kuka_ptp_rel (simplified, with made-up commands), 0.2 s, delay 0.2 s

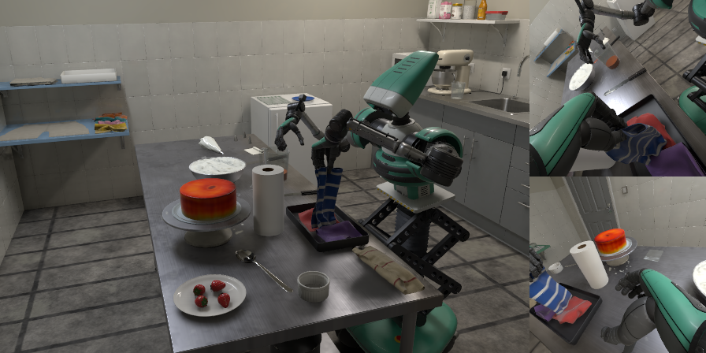R joints 20 58 23 125 100 -78 44, 430 -224 1068, -9 76 -64, 99 12 1, 66, tips 15 6 124, 21 88 125, 4 87 125, -12 88 122, -28 89 109. L joints 118 57 -82 107 127 -77 -36, 437 112 1067, 0 0 -100, 0 100 0, 0, tips 15 -39 125, 24 -50 126, 4 -48 125, -12 -47 122, -28 -49 109. Torso joints 188. Base. Camera 1143 1488 1594, -30 -89 -34, -94 33 -1

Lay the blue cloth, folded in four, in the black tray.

R: GRIP(66.0)
L: PTP_REL {A1 -0.49, A2 -1.00, A3 -0.19, A4 0.51, A5 -0.81, A6 1.21, A7 0.97}
